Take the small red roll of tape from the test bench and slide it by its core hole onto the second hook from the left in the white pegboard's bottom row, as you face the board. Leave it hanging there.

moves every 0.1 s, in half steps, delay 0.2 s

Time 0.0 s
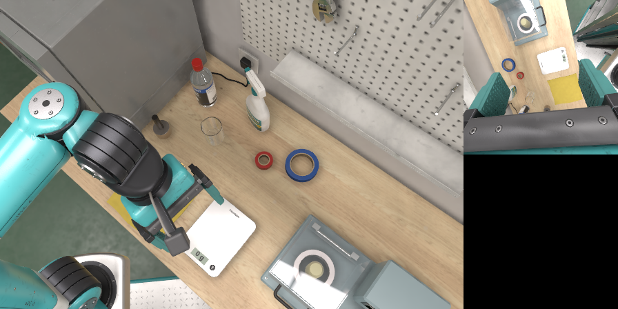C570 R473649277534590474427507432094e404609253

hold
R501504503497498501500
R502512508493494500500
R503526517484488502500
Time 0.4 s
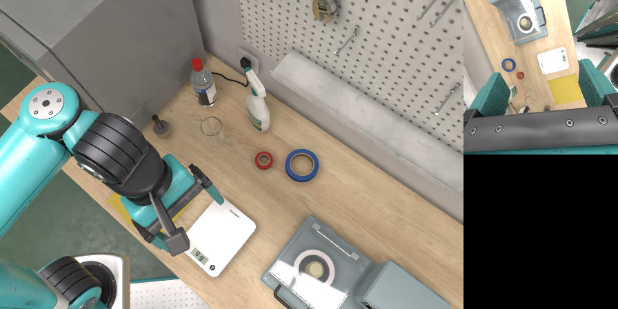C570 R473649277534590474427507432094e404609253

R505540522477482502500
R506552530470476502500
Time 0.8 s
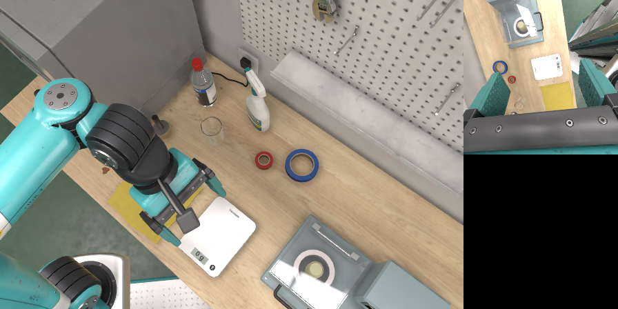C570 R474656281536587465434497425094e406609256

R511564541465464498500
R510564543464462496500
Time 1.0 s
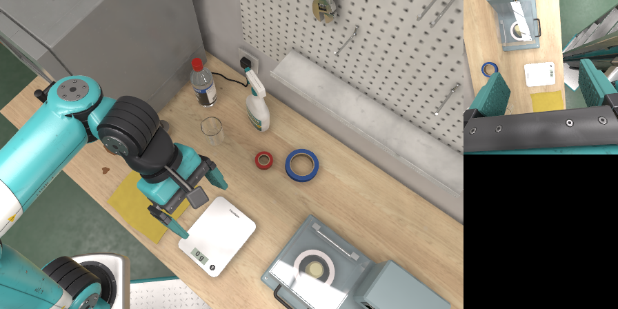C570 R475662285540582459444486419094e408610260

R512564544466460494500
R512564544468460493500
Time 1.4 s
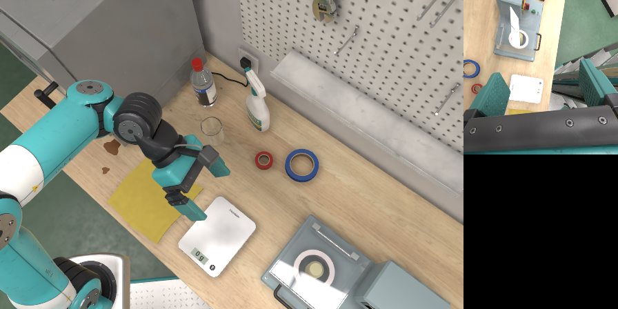C570 R478674293553570452464467413094e411612271

R513572549476454496500
R512578554479454496500
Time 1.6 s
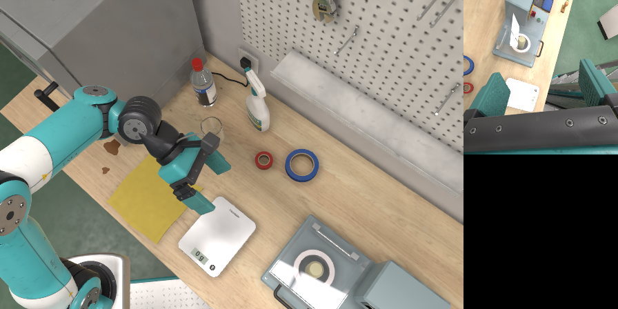C570 R479683299563563454480456412094e412613277

R514586559483452496488
R515594565489450498500
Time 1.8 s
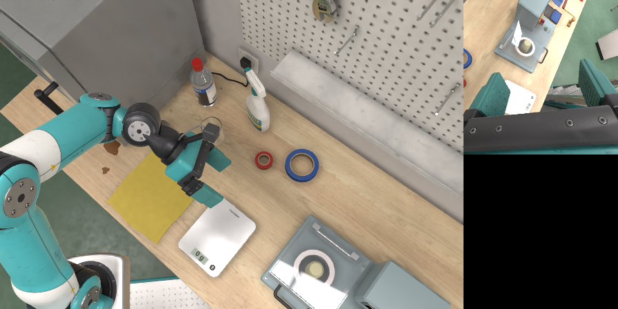C570 R481691304571558460494448415094e413615282

R515604568494450501500
R515610572502452504500
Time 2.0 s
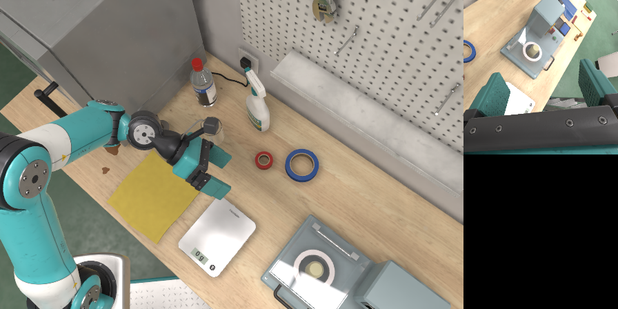C570 R482700311578555470508443418084e414619289

R516614573510456507500
R516614570516462508500
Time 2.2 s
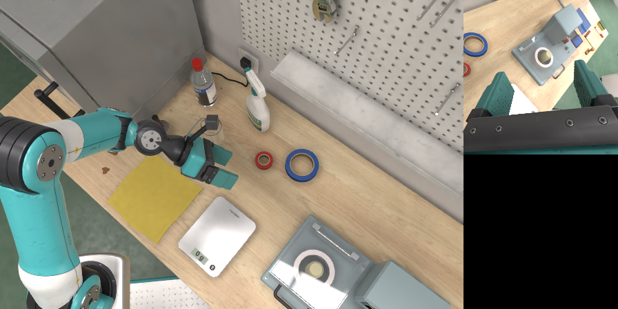C570 R484712318582555483523442422082e416623296

R515616568519466510500
R516614566524470511500
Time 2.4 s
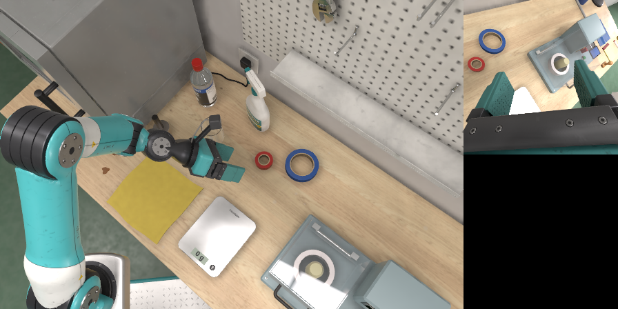C570 R486724326582558498536446424082e420629303

R517616564528476512500
R519616563531482511500
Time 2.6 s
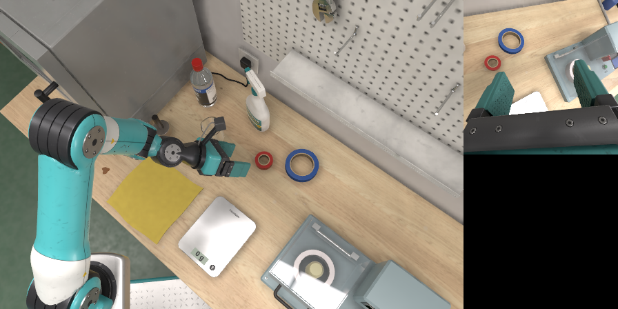C570 R487737333579560512547453425082e425636310

R518620560534484510500
R521616555534488510500
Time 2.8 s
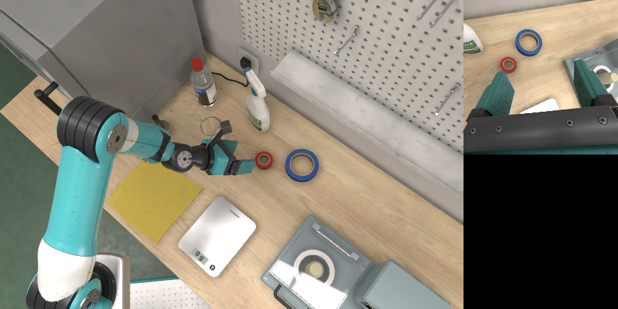C570 R489749340575562524555463425082e431644315

R522616550534492510500
R525616545528498512500
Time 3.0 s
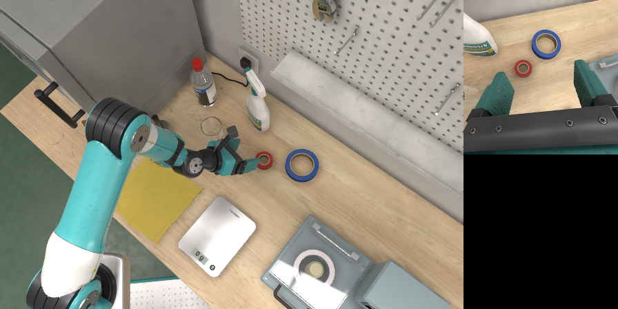C570 R490759345572561533559471424082e437655320

R524614540521502512500
R524604533517504511500
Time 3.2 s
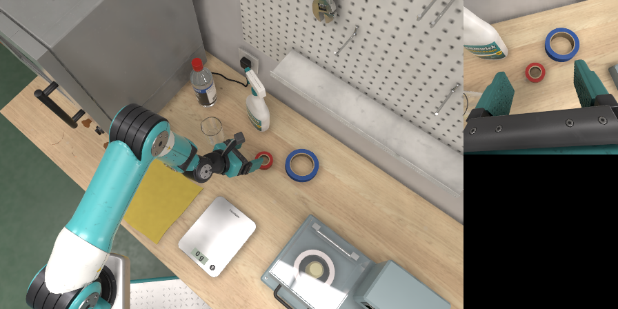C570 R493774351568559544562485423082e443667323

R521584523513504506500
R517564514509504504500
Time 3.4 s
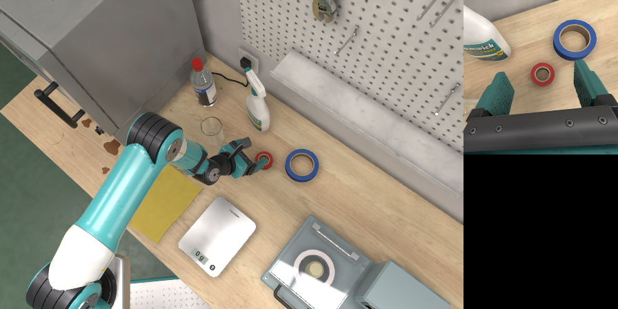C570 R495786355566559547562493422082e447680324

R511542509505504503500
R507522504503502502500
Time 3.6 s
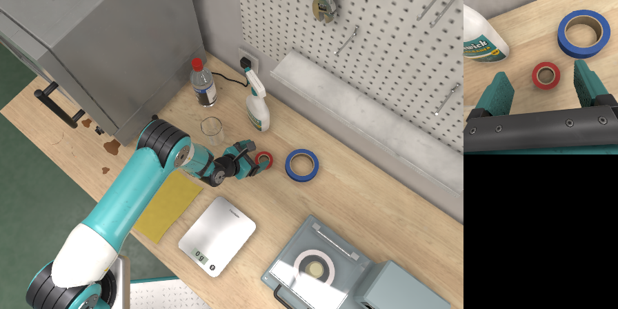C570 R497793357566558548561497421082e449689325

R503508502
R503500499
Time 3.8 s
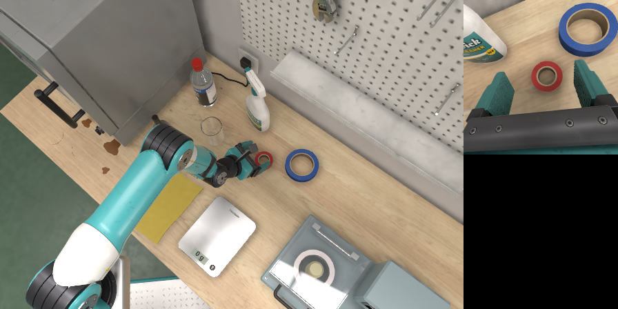C570 R498798358566558548560499420082e450694325

hold
hold
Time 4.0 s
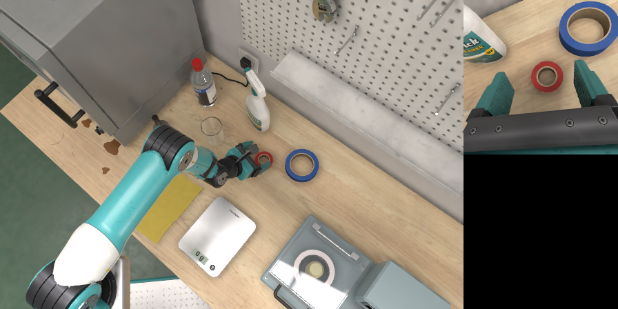C570 R498799358566558549560500420082e450696324

R503502502
R509508504
R516524505
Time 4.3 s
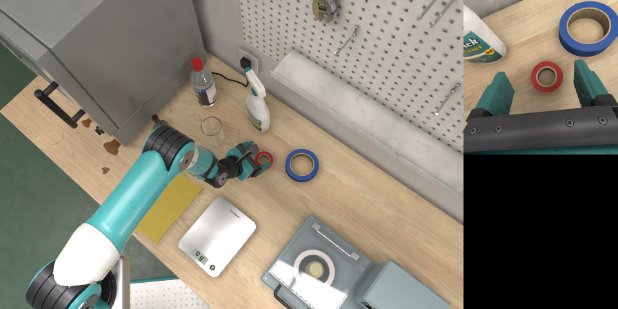C570 R499799358566558549560500420082e450696324

R519540508
R518548512
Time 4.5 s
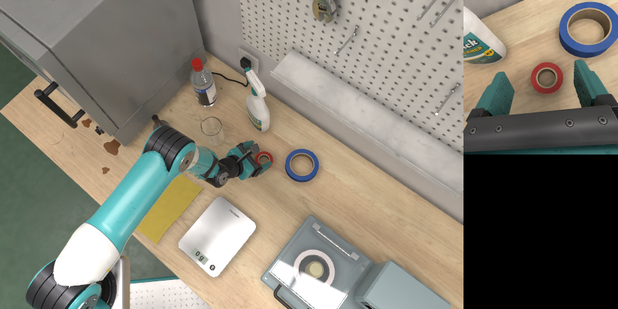C570 R499800359566558549560500420082e451696324

R517548511
R513544509
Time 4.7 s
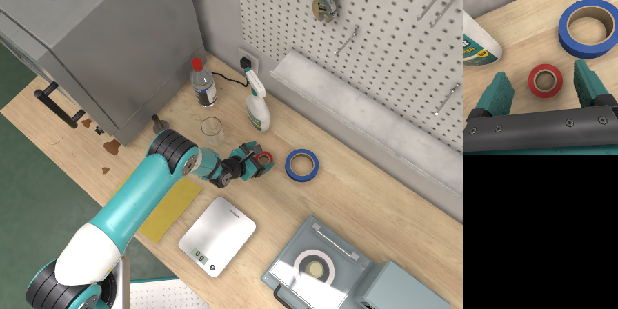C570 R502804360566558549560500420082e452701323

R510534507
R506522506
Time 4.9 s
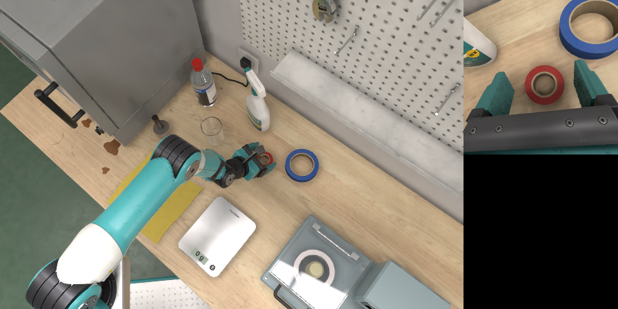C570 R503808361566558549560500420082e452707322

R503514502
R502508501
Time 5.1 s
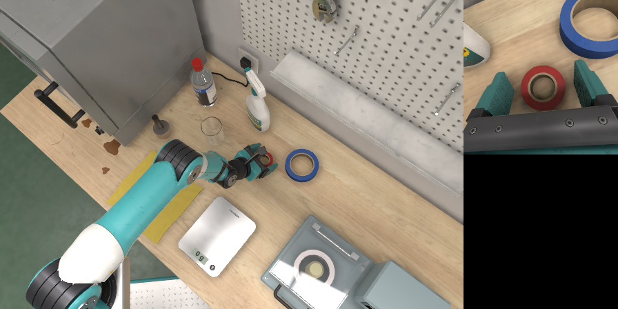C570 R505813362566558549560500420082e453711321

hold
hold
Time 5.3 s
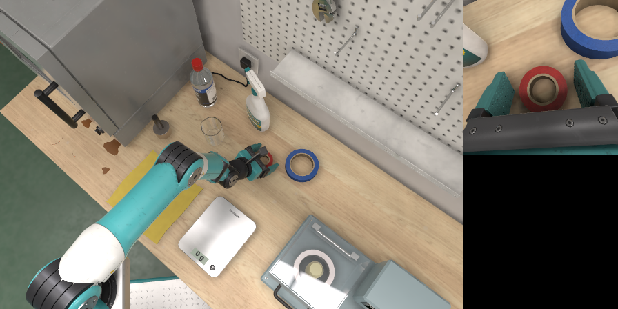C570 R505815362566558549560500420082e453713321

R498498499500500500460
R498498499500500500460
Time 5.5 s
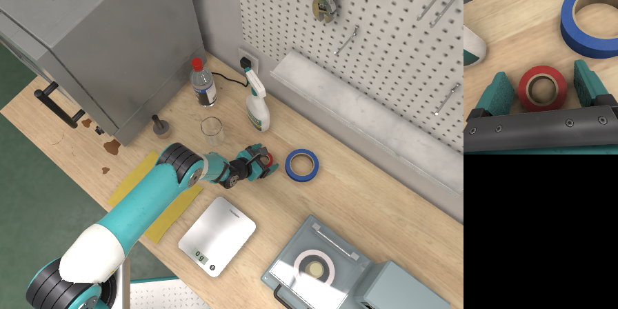C570 R505815362566558549560500420082e453714321

R500500500500500500460
R500500500500500500460
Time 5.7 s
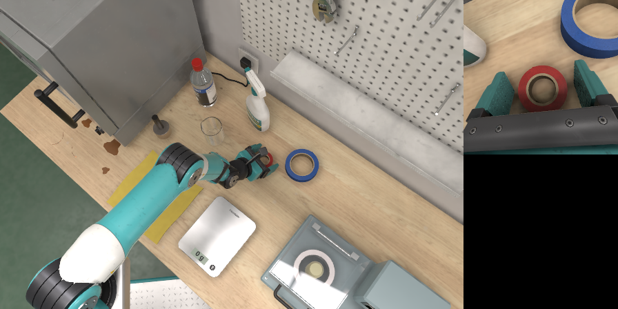C570 R505815362566558549560500420078e453714321

R500500500500500500490
R500494500500500500490
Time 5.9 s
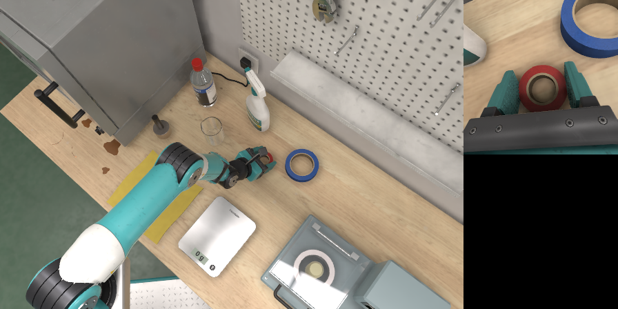C570 R505815362566558549560500420059e452714321

R498486499502502501490
R499464497501506503500
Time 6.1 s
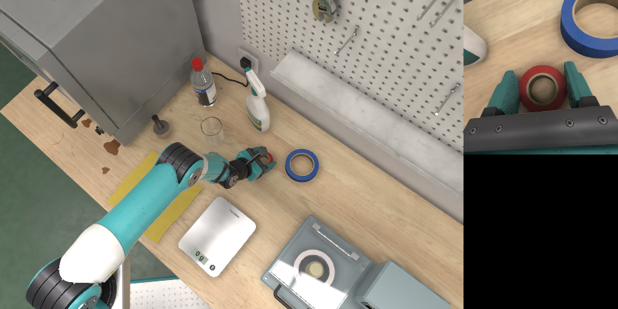C570 R505815362566558549560500420059e453713321

R499440494499508504500
R500414493501512506500
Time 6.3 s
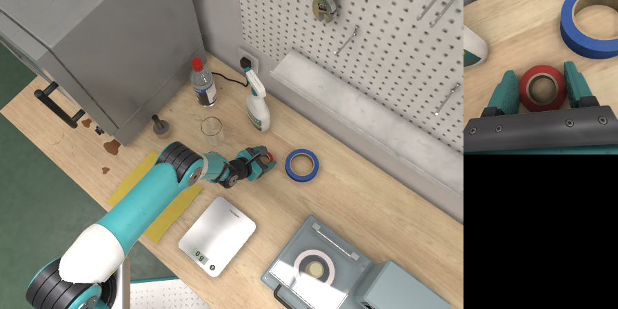C570 R505814362566558549559500419059e453712321

R499398490504518505500
R502388489508522503500
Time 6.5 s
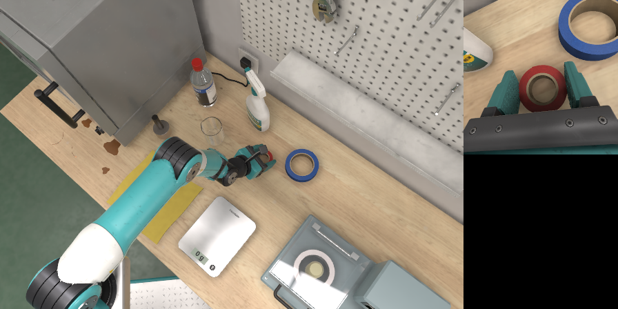C570 R505808361566559547557501418059e452705322

R503384488511524502500
R507386486514526500500
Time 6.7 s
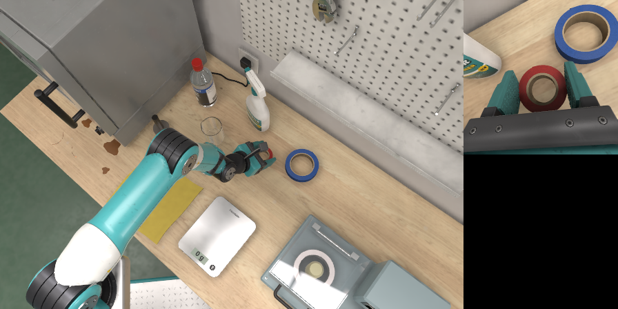C570 R505798360568560544552504415059e452695323

R509380487520528499500
R511386488521528497500
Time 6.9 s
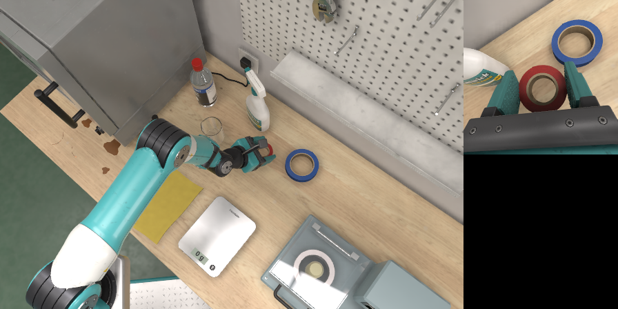C570 R505786359570559540545507411059e449684324

R514384490524530497500
R516384491528530494500
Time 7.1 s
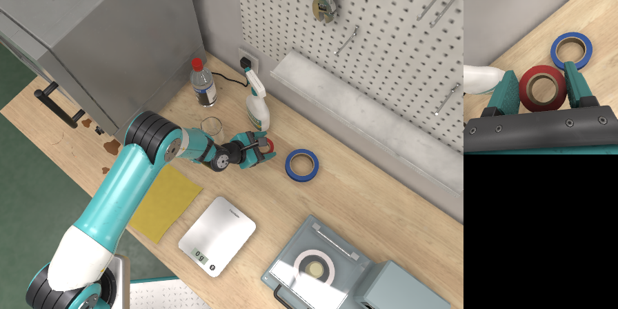C570 R506773357574556537536514408059e447674323

R516382491532530492500
R518384491534530492500
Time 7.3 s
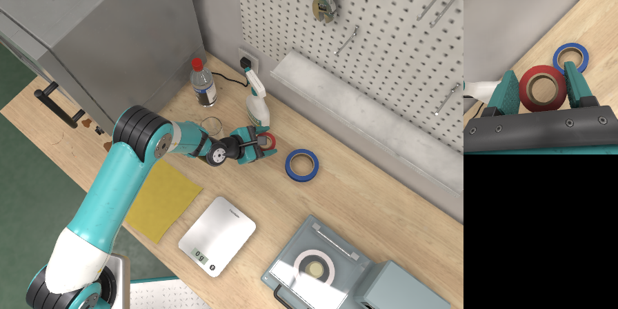C570 R507761356579552533526521406059e444666322

R521382494538530489500
R521388497539528488500
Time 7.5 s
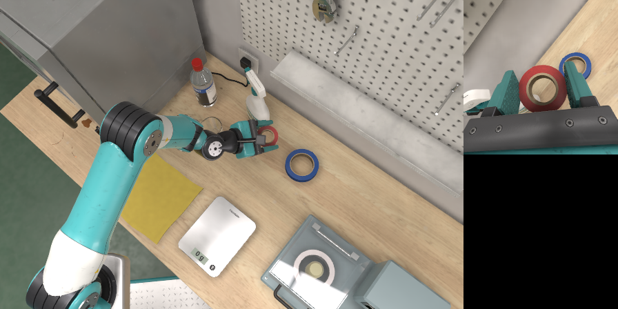C570 R509749355583546530516531406059e441659320

R521390497539526488500
R523396498541524489500
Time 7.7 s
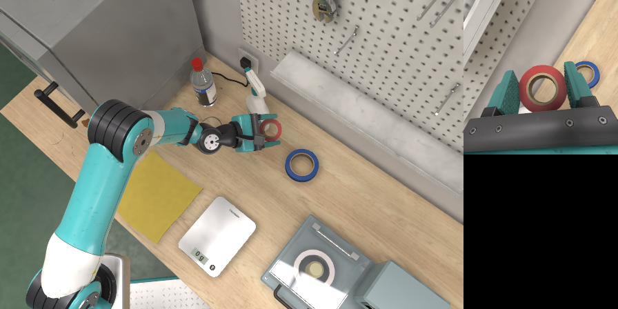C570 R511736354588539527508544410059e438653318

R523396501544524488500
R523402505543522485500
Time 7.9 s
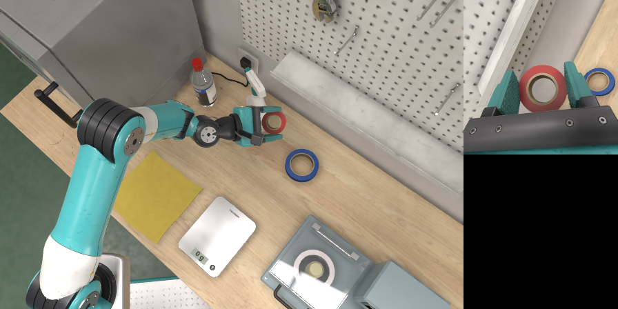C570 R513725354592532523501556417059e436649316

R525402509543520485500
R525408509543516485500
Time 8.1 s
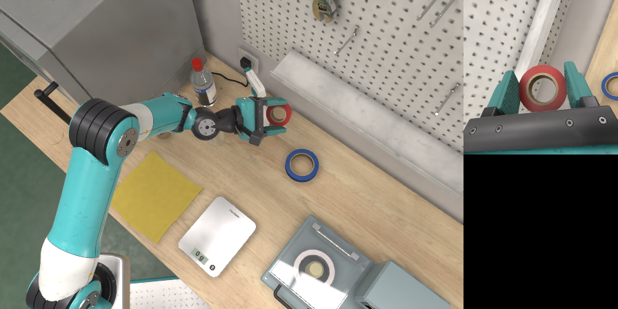C570 R516714354595525519497568427059e435646314

R527410510542514484500
R523422513538512487500
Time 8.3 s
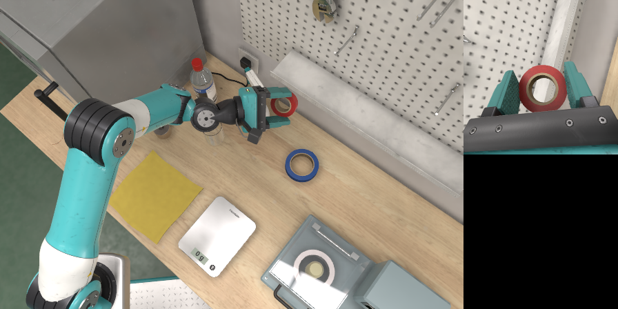C570 R518704355597517516496579439059e434644314

R520436513531510489500
R513454509523506491500
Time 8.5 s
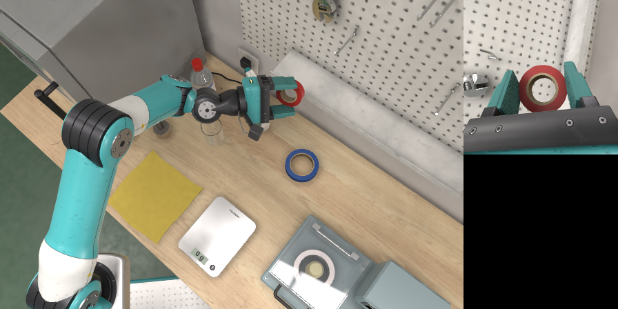C570 R521694356599509512498588452059e434643313

R510468507516504494500
R505482503
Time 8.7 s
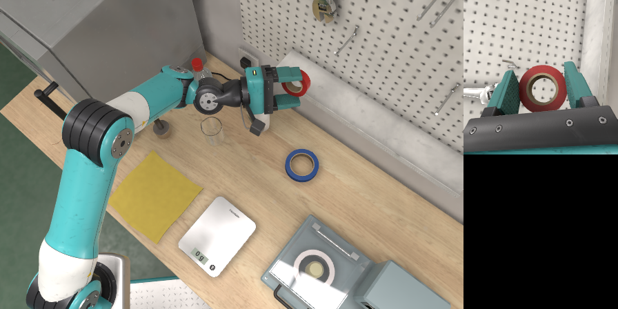C570 R523687357599504509500593463059e434644313

hold
R500500500501500498500
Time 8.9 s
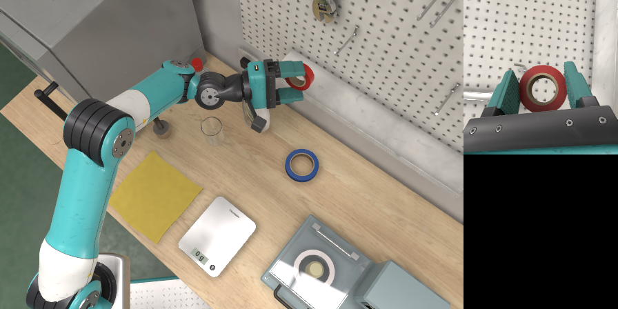C570 R524683358600501508501595469059e434644314

hold
R499500502
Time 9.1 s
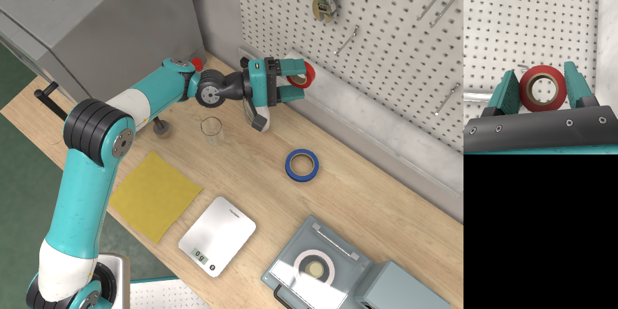C570 R525683358600501508502595470059e434644313

hold
hold
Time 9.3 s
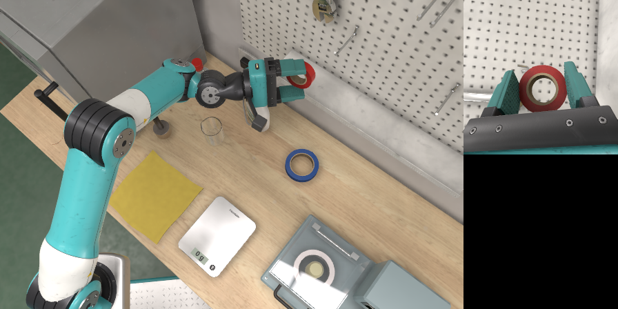C570 R525683358600500507502596471059e434644314

R507494497
R515484496
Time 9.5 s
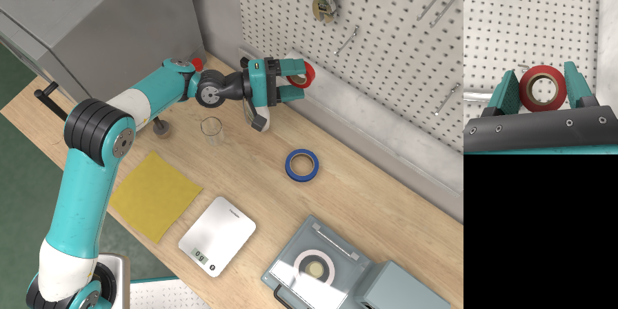C570 R524683358600500507502596471059e434644314

R527470492
R537460491
